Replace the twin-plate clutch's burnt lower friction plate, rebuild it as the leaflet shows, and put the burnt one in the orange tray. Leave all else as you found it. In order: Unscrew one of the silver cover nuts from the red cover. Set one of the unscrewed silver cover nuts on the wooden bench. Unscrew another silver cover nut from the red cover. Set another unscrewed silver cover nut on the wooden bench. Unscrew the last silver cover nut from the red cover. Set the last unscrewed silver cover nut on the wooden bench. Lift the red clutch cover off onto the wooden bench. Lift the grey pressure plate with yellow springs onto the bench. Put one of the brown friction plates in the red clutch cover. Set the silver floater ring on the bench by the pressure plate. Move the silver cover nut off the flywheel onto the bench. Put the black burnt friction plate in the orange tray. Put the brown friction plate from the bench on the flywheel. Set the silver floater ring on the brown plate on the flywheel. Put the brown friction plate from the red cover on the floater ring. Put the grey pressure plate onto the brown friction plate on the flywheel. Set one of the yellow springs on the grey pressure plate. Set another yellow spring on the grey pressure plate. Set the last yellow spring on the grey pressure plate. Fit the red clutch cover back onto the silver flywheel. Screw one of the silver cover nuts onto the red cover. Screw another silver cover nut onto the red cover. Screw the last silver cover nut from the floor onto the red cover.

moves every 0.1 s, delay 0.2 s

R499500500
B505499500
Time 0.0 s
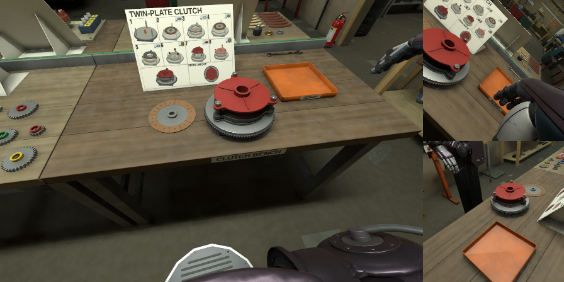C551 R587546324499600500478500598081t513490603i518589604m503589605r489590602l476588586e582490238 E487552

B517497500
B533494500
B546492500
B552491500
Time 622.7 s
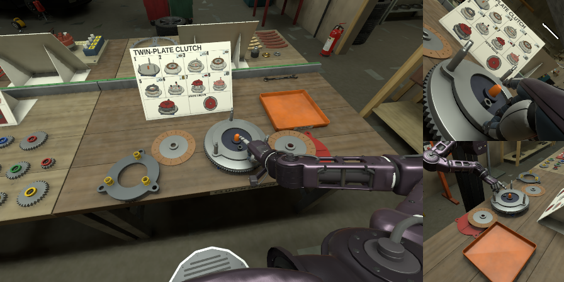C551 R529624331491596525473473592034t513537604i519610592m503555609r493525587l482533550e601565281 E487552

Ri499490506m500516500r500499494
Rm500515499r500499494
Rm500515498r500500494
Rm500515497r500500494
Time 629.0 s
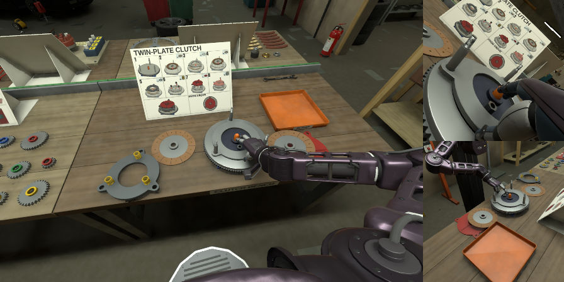C551 R526627337491597524473475593066t516524606i519602598m503604602r493527560l482533550e597568286 E487552

hold
R498496508501500500500
Rt501533488
hold
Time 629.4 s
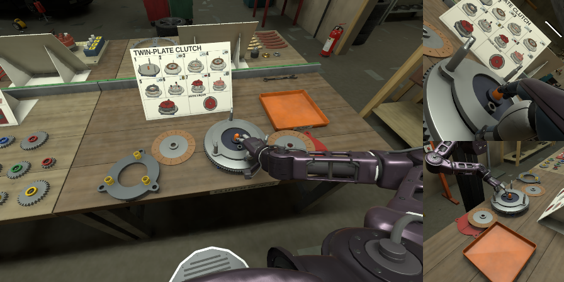C551 R526627337491597523472475593067t516523607i519602598m503604602r493527560l482533550e597568286 E487552

hold
R497496508t501533489
R497495508
R497494508
R498494507501500500500
Rt501533489
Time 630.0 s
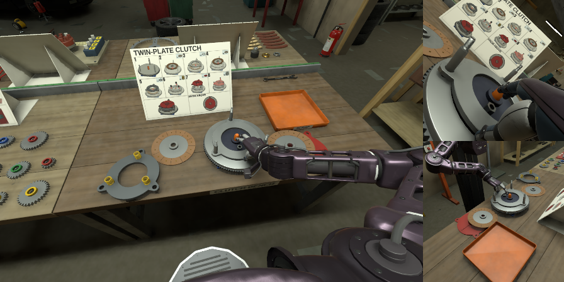C551 R526626337491597523472476593068t515523607i519602598m503604602r493527560l482533550e597568286 E487552

R498495507
R497494508501501500500
hold
R498495507501500500500
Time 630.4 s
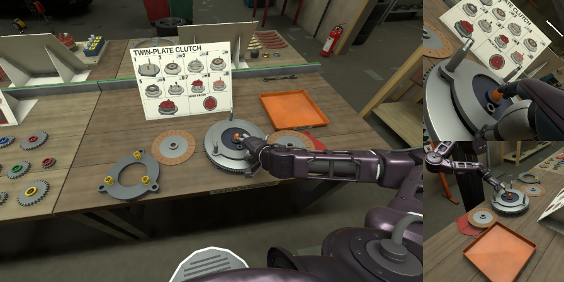C551 R526625337492597522472476593067t515523607i519602598m503604602r493527560l482533550e598567286 E487552

hold
hold
hold
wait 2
Rt501533489
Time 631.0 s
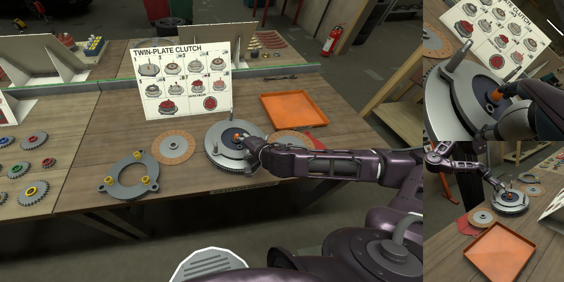C551 R526625337491597522472477593066t515524607i519602598m503604602r493527560l482533550e598567286 E487552

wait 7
R498499508
R498502508503500500500
R498504508
R498504507503501500500t501533489
R499504505503501501500
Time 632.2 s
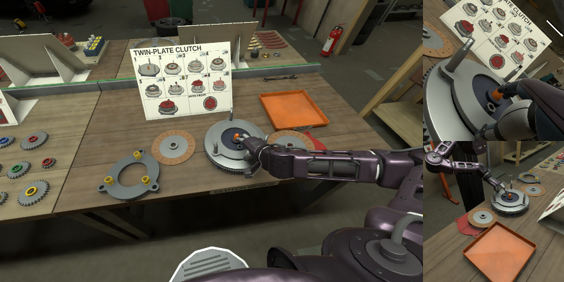C551 R526627337491597523472476593067t516524607i519602598m503604602r493527560l482533550e598568286 E487552

R499504503
R500504501
R501503499t501530489
R501501498t501528489
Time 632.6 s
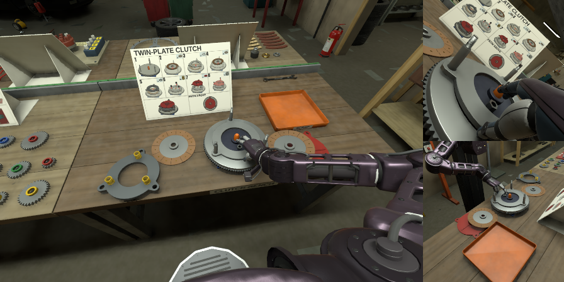C551 R527628336491596525473474593060t515530607i519602598m503604602r493527560l482533550e598569285 E487552

R501498498t501526489
R500493500499500499500t502525488
R500488502497500498500t502525488
R498485504495500498500t502524487
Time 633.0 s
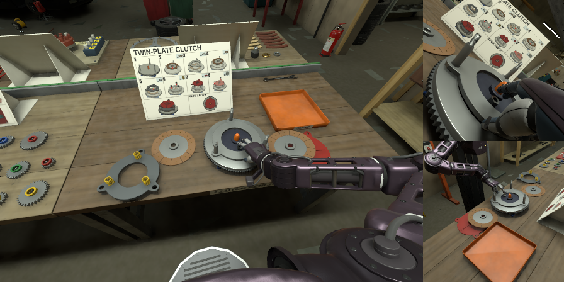C551 R528628332491597524473474593051t516540604i519602598m503604602r493527560l482533550e599568283 E487552

R496488502493500498500t504512493
R497492500494500498500t507503497
Rt508500499
R499499499
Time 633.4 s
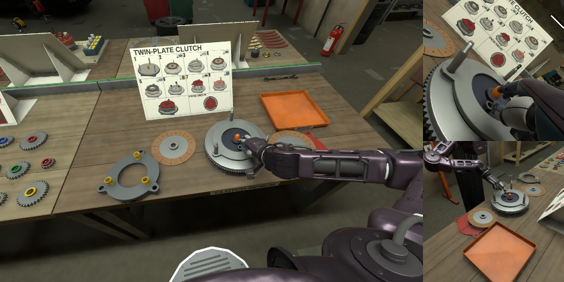C551 R527623333494598516472483594027t520564592i519602598m503604602r493527560l482533550e599565284 E487552

Rt503500500
hold
Rt496498497m500508497
Rt492491502
Rt492489504
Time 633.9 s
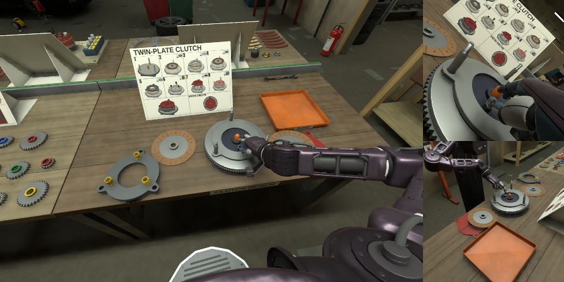C551 R527623333494599516472483595028t525564591i519602598m503606601r493527560l482533550e599565284 E487552

Rt494490505
hold
hold
hold
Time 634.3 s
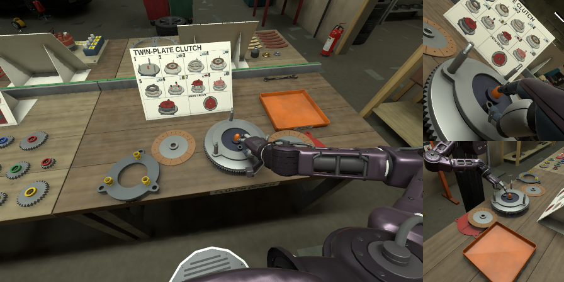C551 R527623333494599516472483595041t517553595i519602598m503612599r493527560l482533550e599565284 E487552

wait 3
R497502499496500499500e497497505
R496504500491500497500
R495505501489500496500
R496505501489500496500
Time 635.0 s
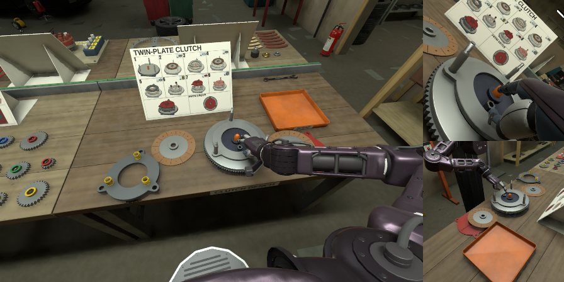C551 R527624332495599512472487595043t516552595i519602598m503612599r493527560l482533550e599565285 E487552

R497505501490500497500
R498504500492500498500
R498504499
R499503498498500499500
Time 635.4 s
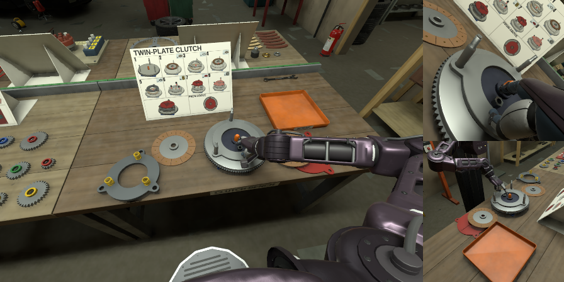C551 R526626332500600497472503596043t516552595i519602598m503612599r493527560l482533550e596565289 E487552

R500503497
R500502496
R501501495
R501501494
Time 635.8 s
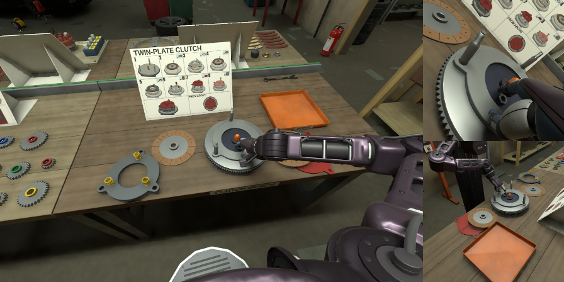C551 R526627331500600494472506596043t516552595i519602598m503612599r493527560l482533550e595566290 E487552

R501500494
R501500495
hold
hold
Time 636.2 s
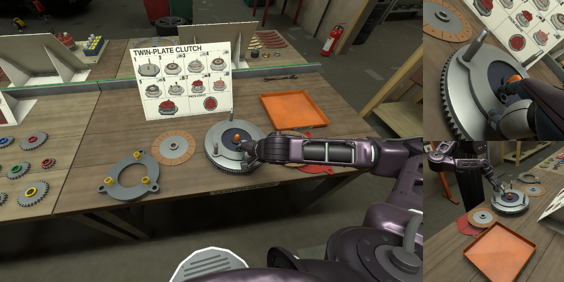C551 R527628329501600494472506596043t516552595i519602598m503612599r493527560l482533550e596566289 E487552

hold
R499497500m501500500
R498495500501500500500
R494496498507503502500
R490499496513506503500
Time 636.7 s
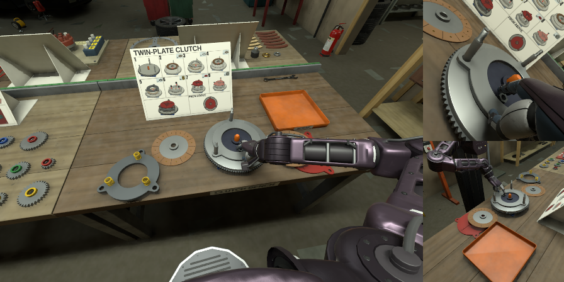C551 R527627329500600494472506596043t516552595i519602598m504612599r493527560l482533550e596565289 E487552

R492503493516507504500m499500500
R496507493516507504500
R499510494516505504500
R500510497515503503500
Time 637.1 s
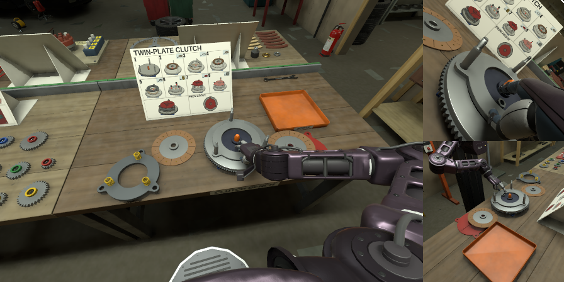C551 R524627328497599512479488597043t516552595i519602598m504612599r493527560l482533550e595569288 E487552

R500509499511502502500
R499507499507501501500
R499505499
R499503500
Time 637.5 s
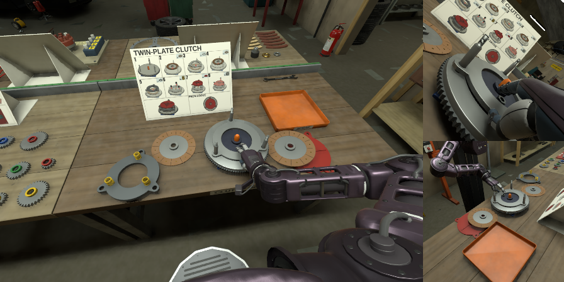C551 R524631328494595531485469594043t516551595i519602598m503612599r493527560l482533550e595576285 E487552

Re500498502
hold
hold
hold
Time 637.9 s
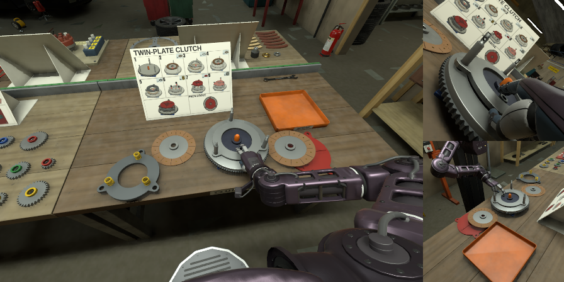C551 R524632328494595531485468593043t516551595i519602598m503612599r493527560l482533550e595576285 E487552

R499501500
R499502501
R499501503
R498500505498500500500
R498499506
